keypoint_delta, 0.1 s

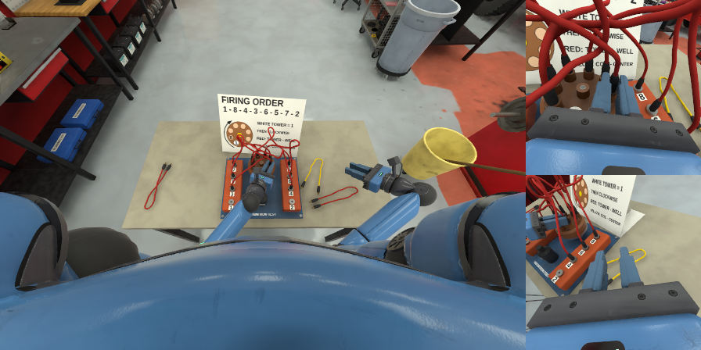R 350 609 340, -61 44 66, 73 0 68, 23. L 33 698 410, 37 25 90, 93 0 -38, 14. Base. Head 0 63. Camera 832, 0 89 46, 100 0 0

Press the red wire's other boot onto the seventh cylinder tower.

R500500501501501500501501500 L500508501488503505513503495 B500500500
